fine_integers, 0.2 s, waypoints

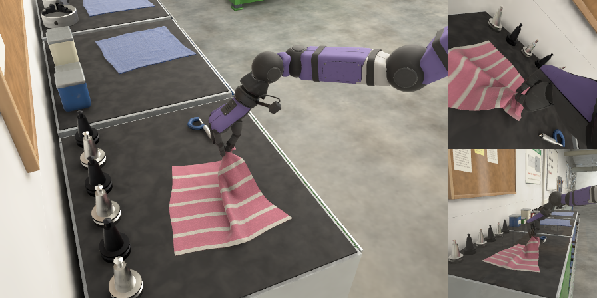R 502 -393 1054, 0 1 -100, 100 -4 0, 0, tips 19 48 121, 24 60 122, 4 48 123, -13 49 120, -27 51 106. Base. Camera 809 362 1738, -28 -71 -64, -92 38 -1
50191,-39250,105354,-22548,-21746,-70,0,1936,4777,12062,2368,5968,12227,428,4785,12283,-1279,4916,11971,-2731,5126,10642,0,0,0

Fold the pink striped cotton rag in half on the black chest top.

50197,-39264,105284,-22547,-21777,-64,42,2339,8457,9093,1976,3578,11222,596,3469,11451,-1279,4965,11972,-2759,5173,10671,0,0,0
